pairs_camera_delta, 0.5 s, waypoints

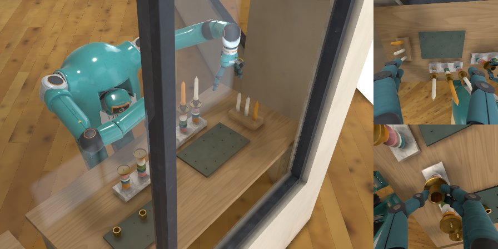R -136 74 1800, -1 75 66, 47 59 -66, 19, tips 0 -19 145, 12 17 147, -12 17 146. L 175 -190 1771, -1 75 67, -74 44 -51, 126, tips 0 75 145, 12 -74 147, -12 -74 147. Base. Camera 1432, 1 -75 -67

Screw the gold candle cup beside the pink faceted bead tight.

R: position x=+0 y=+1 z=-1 rotation rx=+0.0 ry=+2.3 rz=+2.0 grip=-15 thumb thumb_x=+0 thumb_y=+23 thumb_z=-10 index index_x=+0 index_y=-17 index_z=-6 middle middle_x=+0 middle_y=-16 middle_z=-6 | L: position x=+0 y=+0 z=+0 | base forward=+0 left=+0 turn_left=+0.0
